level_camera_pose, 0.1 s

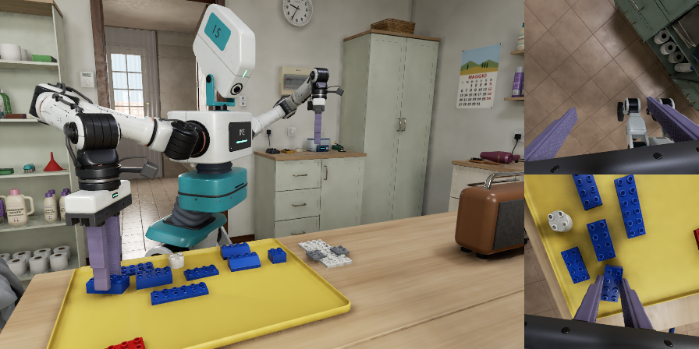R -274 287 530, 0 100 0, -4 0 -100, 30. L 232 98 1343, 0 100 -1, -17 -1 -99, 128. Base. Camera 315, 0 18 98, 100 -1 0
R431572382500600500496500400030 L558524586500600499483499401128 B500500500

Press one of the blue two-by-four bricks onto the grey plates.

R431568382500600500497500400021
